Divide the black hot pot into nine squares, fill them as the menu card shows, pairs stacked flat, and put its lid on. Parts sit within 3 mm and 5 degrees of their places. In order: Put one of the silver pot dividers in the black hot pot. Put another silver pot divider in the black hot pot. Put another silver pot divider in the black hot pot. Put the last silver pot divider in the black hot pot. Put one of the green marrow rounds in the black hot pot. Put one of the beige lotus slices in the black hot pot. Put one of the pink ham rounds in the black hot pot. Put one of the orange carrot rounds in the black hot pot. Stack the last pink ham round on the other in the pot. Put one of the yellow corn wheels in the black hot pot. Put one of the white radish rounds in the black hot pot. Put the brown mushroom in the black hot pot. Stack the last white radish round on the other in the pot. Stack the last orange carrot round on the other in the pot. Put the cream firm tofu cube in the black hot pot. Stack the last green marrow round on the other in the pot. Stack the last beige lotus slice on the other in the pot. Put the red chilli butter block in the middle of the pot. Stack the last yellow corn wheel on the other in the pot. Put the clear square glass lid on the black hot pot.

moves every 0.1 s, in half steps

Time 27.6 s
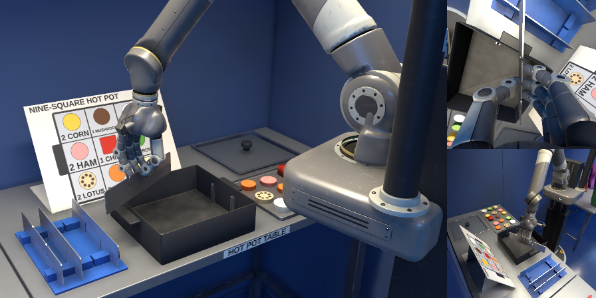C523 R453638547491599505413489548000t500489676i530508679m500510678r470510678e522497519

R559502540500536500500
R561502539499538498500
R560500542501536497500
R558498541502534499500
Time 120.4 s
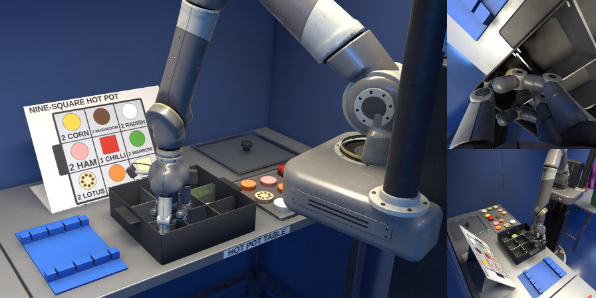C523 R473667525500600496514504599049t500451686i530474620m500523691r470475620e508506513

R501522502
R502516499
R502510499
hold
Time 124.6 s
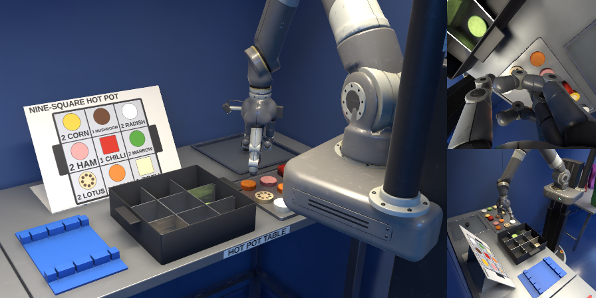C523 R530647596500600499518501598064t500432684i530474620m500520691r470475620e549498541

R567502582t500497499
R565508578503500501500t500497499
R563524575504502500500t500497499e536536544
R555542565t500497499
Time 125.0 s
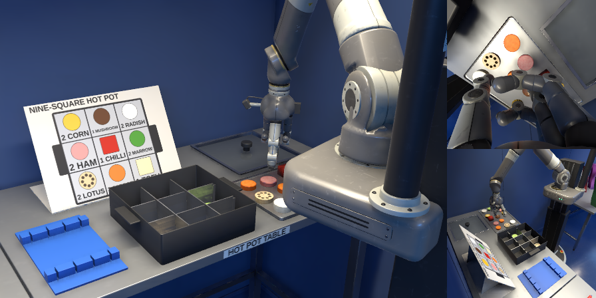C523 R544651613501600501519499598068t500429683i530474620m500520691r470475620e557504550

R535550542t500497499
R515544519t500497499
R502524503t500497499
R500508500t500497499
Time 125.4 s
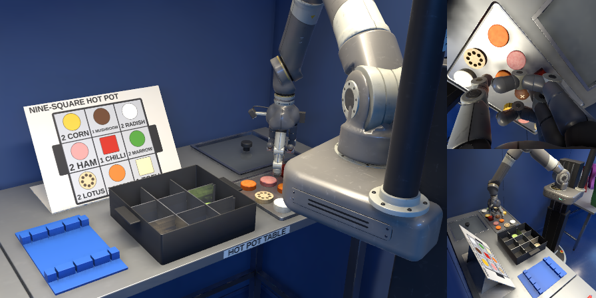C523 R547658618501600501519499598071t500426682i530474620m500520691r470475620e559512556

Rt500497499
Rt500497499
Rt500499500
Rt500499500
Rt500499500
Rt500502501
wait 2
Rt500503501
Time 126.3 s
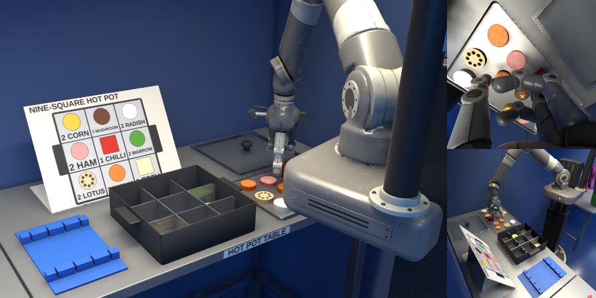C523 R547658617501600501519498598071t500426682i530474620m500520691r470475620e559512556

Rt500503501
hold
Rt500503501
Rt500503501
hold
Rt500503501
R497500499t500503501
R490508503t500503501
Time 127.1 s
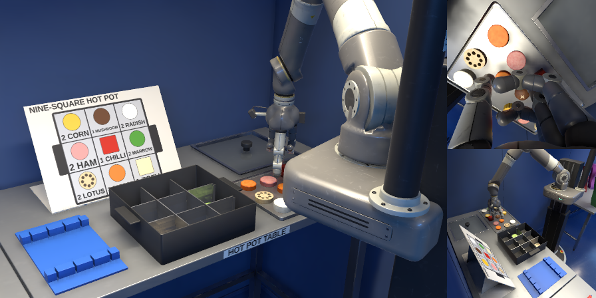C523 R547658617501600501519498598066t500431684i530474620m500520691r470475620e559512556

R482518508t500503501
R474532510t500503501
R470538512502500499500t500503501
R479536507t500503501
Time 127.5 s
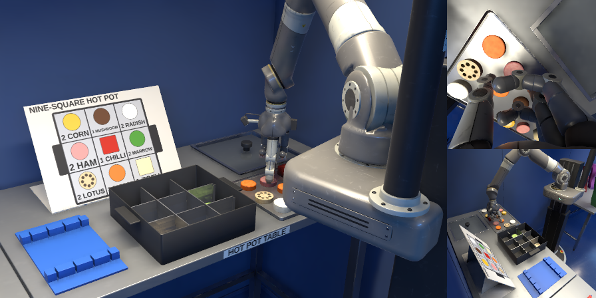C523 R541666620501600502519498598063t500434685i530474620m500520691r470475620e555518559

R489528504t500503501
R497522502t500503501
R500520500501500502500t500503501
Rt500503501
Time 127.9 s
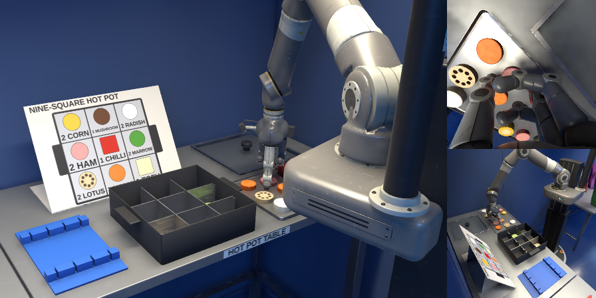C523 R541671620501600502519498598060t500437686i530474620m500520691r470475620e554522561

R500502500t500503501
Rt500503501
R500500500t500503501
Rt500504501
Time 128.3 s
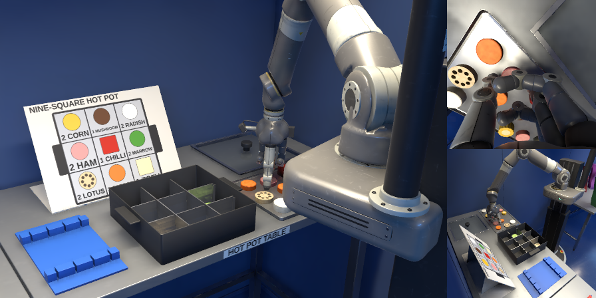C523 R541671620500600502519498598057t500440687i530474620m500520691r470475620e554522561

Rt500504501
R498500501t500504501
Rt500504501
Rt500504501
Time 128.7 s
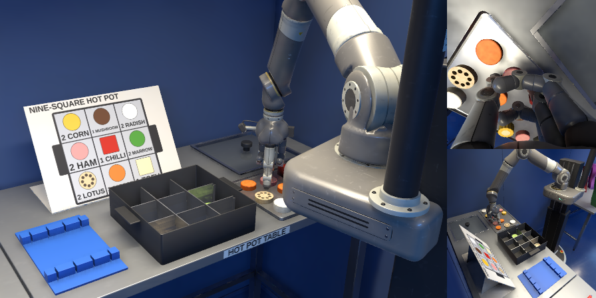C523 R540671620500600502519498598053t500444688i530474620m500520691r470475620e554522561

Rt500504501
Rt500504501
Rt500504501
Rt500504500m500502500
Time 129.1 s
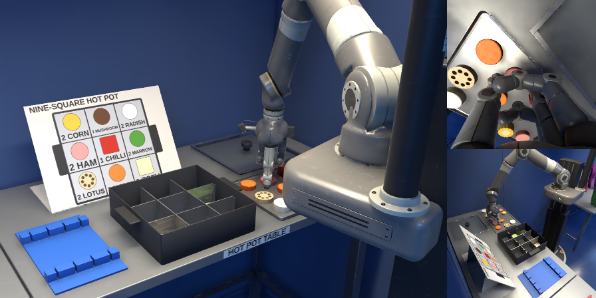C523 R540671620500600502519498598050t500448689i530474620m500521691r470475620e554522561

Rt500504500
Rm500501500
Rm500502500
hold
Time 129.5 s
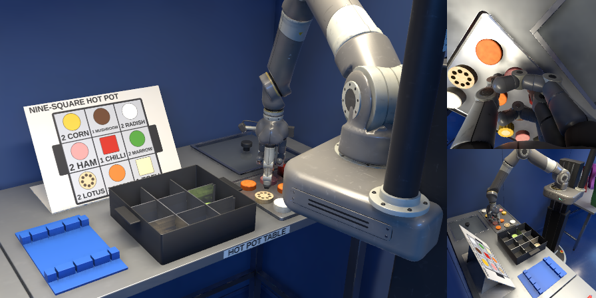C523 R540671620500600502519498598049t500449689i530474620m500521691r470475620e554522561

hold
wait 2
R499484498
R499462498
R502438499
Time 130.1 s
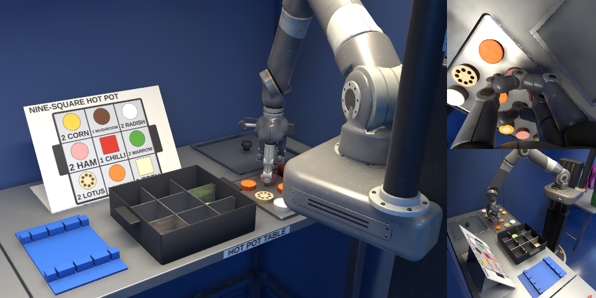C523 R540668620500600502519498598049t500448688i530474620m500520691r470475620e554519560

R501422497
R489412488497500499500
R472412475
R450438452497498499500
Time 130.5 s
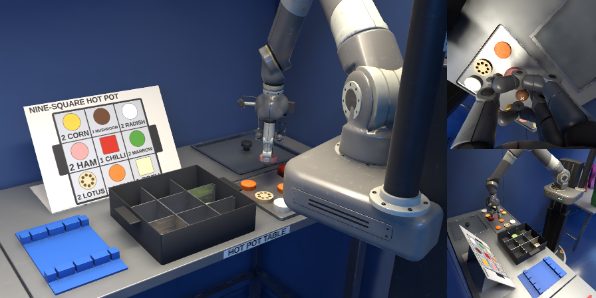C523 R538649617500600502519498598049t500448688i530474620m500520691r470475620e554507551

R433470439
R425492432496498500500
R423500433
R424502430
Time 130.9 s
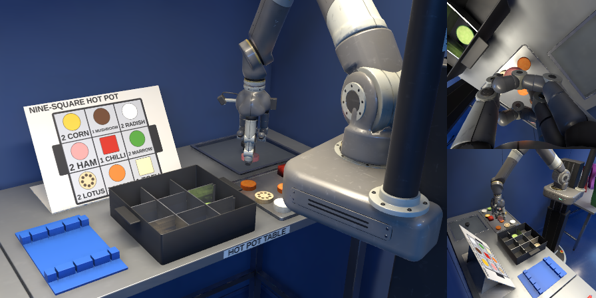C523 R522645603500600500518500598048t500448688i530474620m500520691r470475620e547501543

R423500429498500501500e467488470
R421500425496500500500e468490472
R424500426
R424500426498498501500
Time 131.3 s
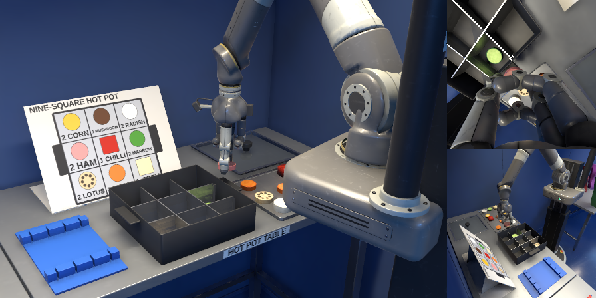C523 R505645587500600498518502598048t500448688i530474620m500520691r470475620e538499536

R424500426498498501500
R425500428
R421500430498500501500
R423500429498498501500
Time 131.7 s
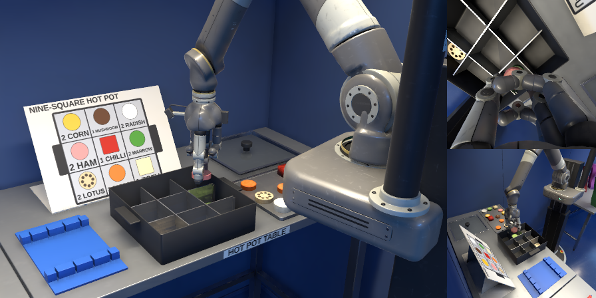C523 R488645571500600498517502599048t500448688i530474620m500520691r470475620e529498528

R426498429498498501500
R426498429
R425498432498500501500
R424502430
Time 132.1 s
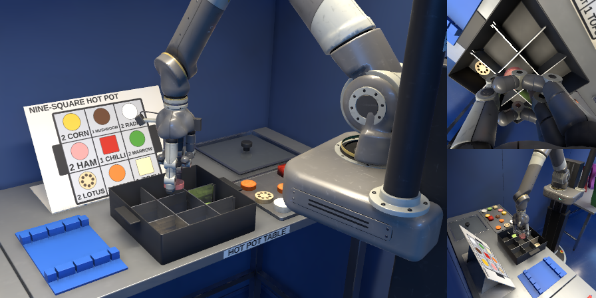C523 R471645556500600497516503599048t500448688i530474620m500520691r470475620e521499520

R429506435496498500500
R448512453
R472520475
R491516492
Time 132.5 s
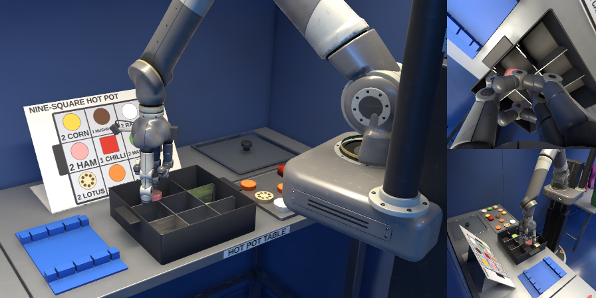C523 R460647545500600495515505599048t500448688i530474620m500520691r470475620e514502516

hold
hold
hold
hold
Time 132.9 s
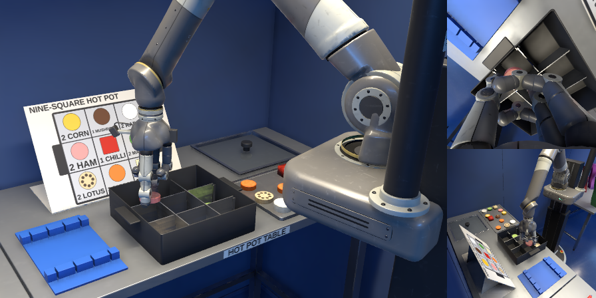C523 R459648545500600495515505599048t500448688i530474620m500520691r470475620e513503516

R497514499
R496532497
R497548499
R497556502e480536521
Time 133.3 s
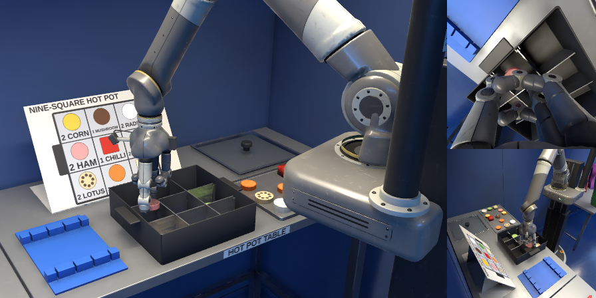C523 R459655545500600495515505599048t500448688i530474620m500520691r470475620e510507518

R499560503e478540522
R503558501e479538516
R502544499e484528512
R502530499e491518508
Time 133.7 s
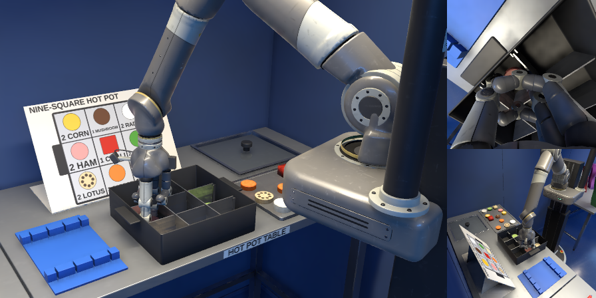C523 R459667545500600495515505599048t500448688i530474620m500520691r470475620e506515522

R501522502e494514506
R501518502e496512505
R500508500e497504504
hold
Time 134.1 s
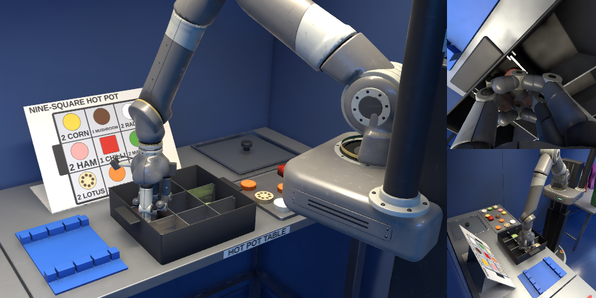C523 R459670545499600495515505599048t500448688i530474619m500520691r470475620e505517523

Rm500498500
hold
hold
Rt500498500m500500499
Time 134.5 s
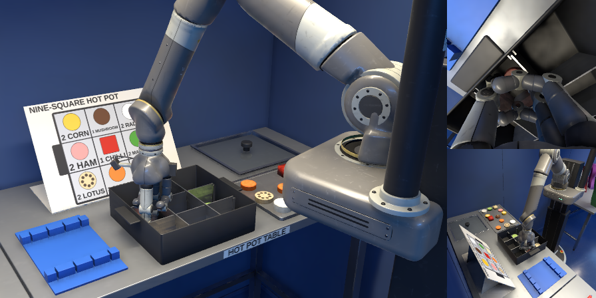C523 R459670545499600495515505599049t500449688i530474619m500520691r470475620e505517523

Rm500499500
hold
Rt500498500m500501500
R501500502500500500500
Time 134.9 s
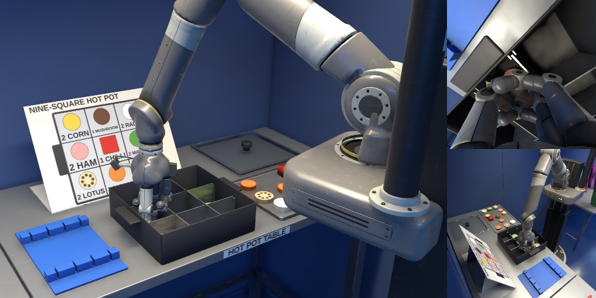C523 R459670545499600495515505599051t500446688i530474619m500520691r470475620e505517523

Rt500498500
Rt500498500
Rt500498500
Rt500498500
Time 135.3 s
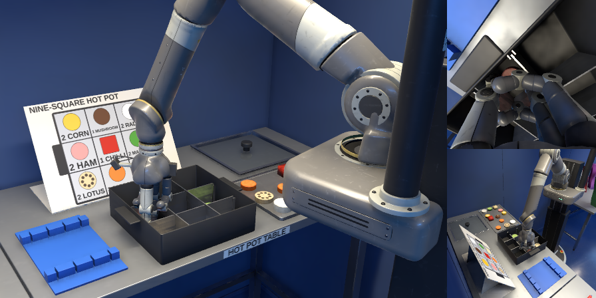C523 R459670545499600495515505599049t500443688i530474619m500515690r470475620e505517523

Rt500498500
hold
Rt500498500
hold
R499500503502500499500t500498500m500506501r500500499
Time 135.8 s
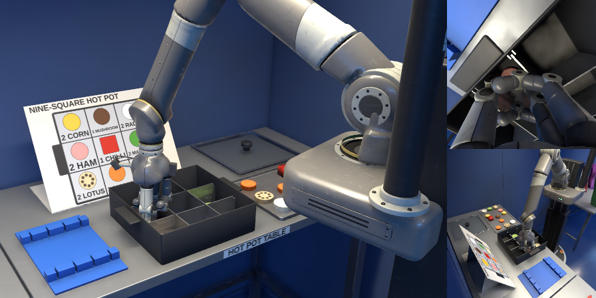C523 R459670545499600495516505599051t500440688i530474619m500514690r470475620e505517523

R501500506504500500500
R500500504504500500500t500498500
hold
Rt500497499
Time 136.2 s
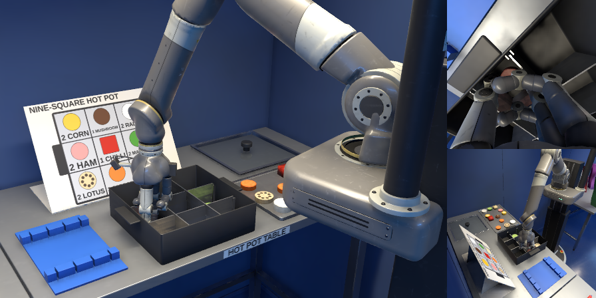C523 R459670546500600498516502599055t500439687i530474619m500518691r470475619e504517521

Rt500498500
Rt500497499
Rt500497499
Rt500499500
Rt500498500
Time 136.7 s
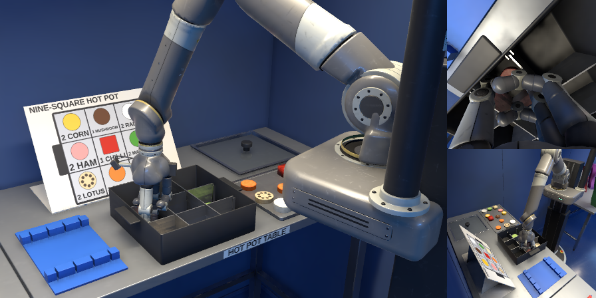C523 R459670546500600498515502599059t500436687i530474619m500518691r470475619e504517521

Rt500498500
hold
Rt500504501
hold
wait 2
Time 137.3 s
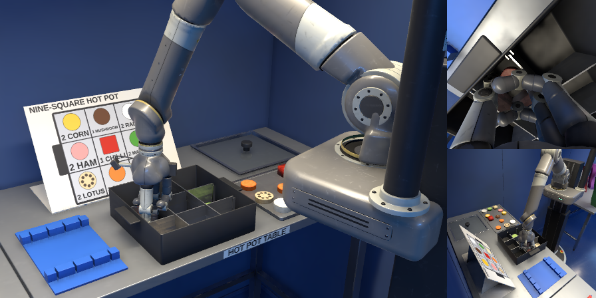C523 R459670546500600498516502599055t500440688i530474619m500518691r470475619e504517521

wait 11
Rt500498500
hold
hold
hold
Rt500497499
Rt500497499
Rt500497499
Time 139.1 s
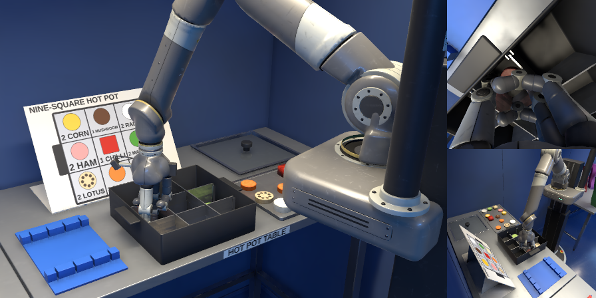C523 R459670546500600498516502599057t500437687i530474619m500518691r470475619e504517521

Rt500497499
Rt500497499
hold
hold
R501490502
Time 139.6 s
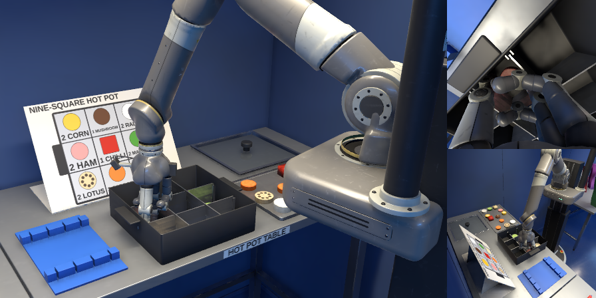C523 R459670546500600498515502599059t500435686i530474619m500518691r470475619e504517521

R501476502t500498499
R501452502t500498499
R501432502t500498499
R503412501t500497499
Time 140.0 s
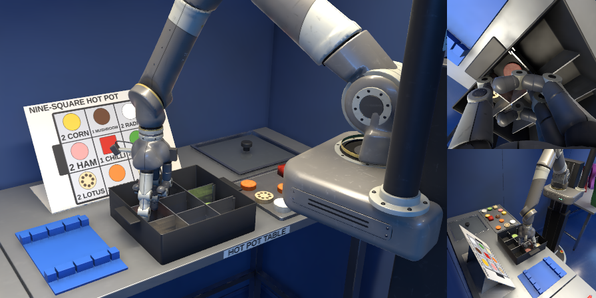C523 R459658546499600498515502599061t500434685i530474619m500518691r470475619e508510519

R512406505t500497499
R541430523t500497499
R573466544499502498500t500497499
R587492557t500497499
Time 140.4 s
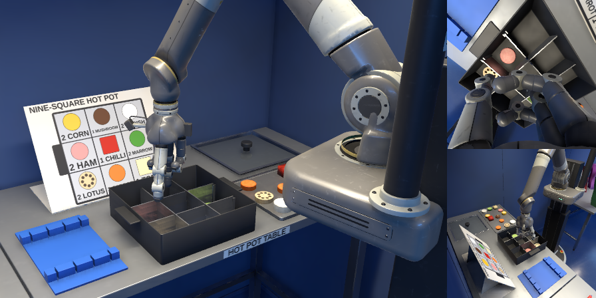C523 R470646553499600498516502599064t500431684i530474619m500518691r470475619e518499517

R591502559502502499500t500497499
R591504556t500497499
R591500556t500497499
R592500558t500497499
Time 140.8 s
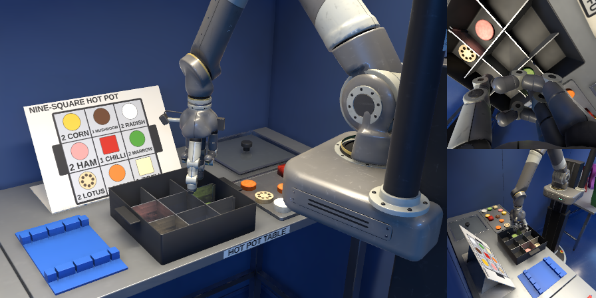C523 R490646565499600499517501599067t500428683i530474619m500518691r470475619e528496524

R592502554t500497499e551494533
R591502552502502499500t500497499e550496532
R592500554t500497499
R590498555t500497499
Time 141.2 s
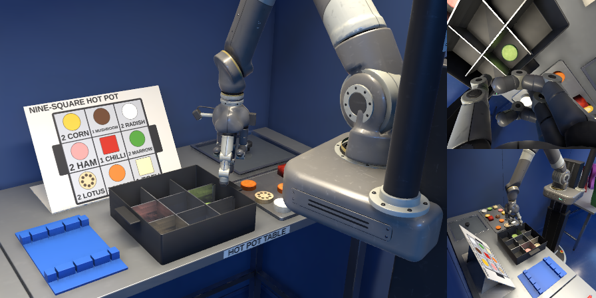C523 R508646576500600500517501598070t500425682i530474619m500518691r470475619e539495531

R593498555t500497499
R594502557t500497499
R592504558502502499500t500497499
R592504558t500497499
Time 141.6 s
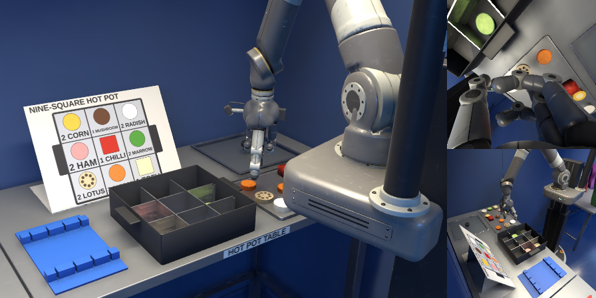C523 R531647590500600500518500598073t500421681i530474619m500518691r470475619e550495538

R591502556t500497499
R593502555502500499500t500497499
R590506555t500497499
R583524550502502499500t500497499
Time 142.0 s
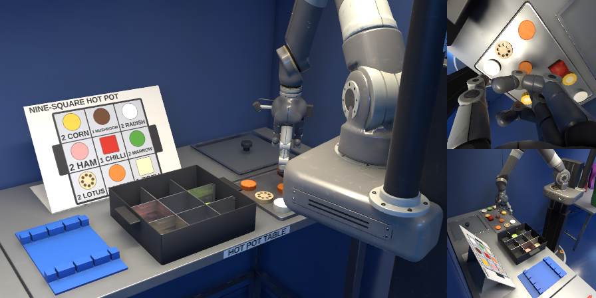C523 R552648602500600501518499598076t500418680i530474619m500518691r470475619e561498544

R571542545t500497499
R543550528t500497499
R518544511t500497499
R503526501t500497499
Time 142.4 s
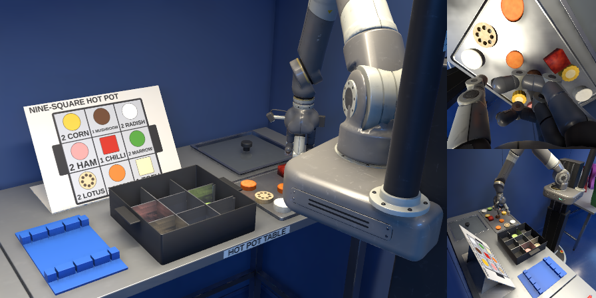C523 R560658607500600500519500598079t500416679i530474619m500518691r470475619e566506552

Rt500497499
Rt500497499
Rt500497499
Rt500499500
Rt500499500
Rt500499500
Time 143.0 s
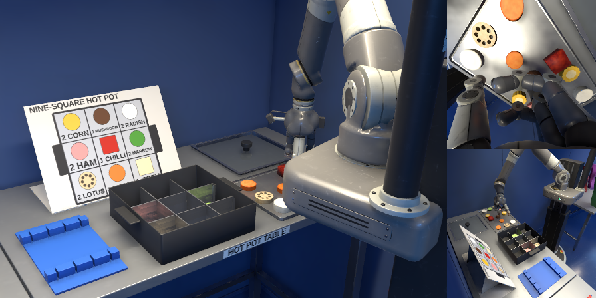C523 R560658607500600501519499598083t500412678i530474619m500518691r470475619e566506553

Rt500502501
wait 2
Rt500503501
Rt500503501
Rt500503501
Rt500503501
Rt500503501
Rt500503501
Rt500503501
Rt500507502
R489508501t500507502
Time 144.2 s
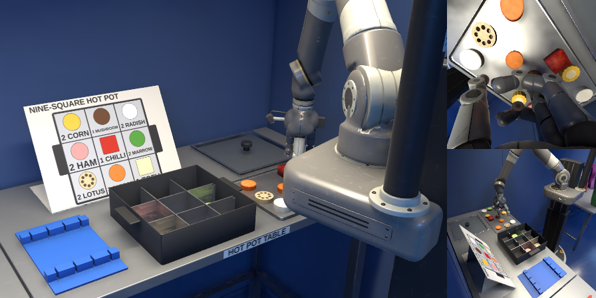C523 R560658607500600501519499598075t500420681i530474619m500518691r470475619e566506552

R479520503t500507502
R471532505t500507502
R470540503t500507502
R478536501t500507502
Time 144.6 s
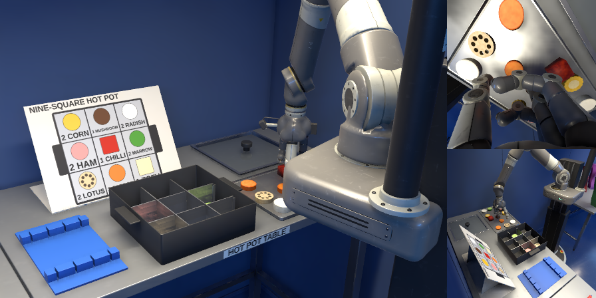C523 R554665608501600501519499598067t500428683i530474619m500518691r470475619e562511556

R489530501t500507502
R497524499t500507501
R500520500t500507501
Rt500507501
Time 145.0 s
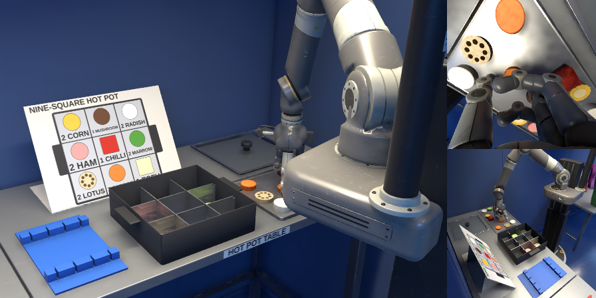C523 R553670608501600501519499598059t500435685i530474619m500518691r470475619e560516558

R500504500t500506501
Rt500506501
Rt500506501
Rt500503501
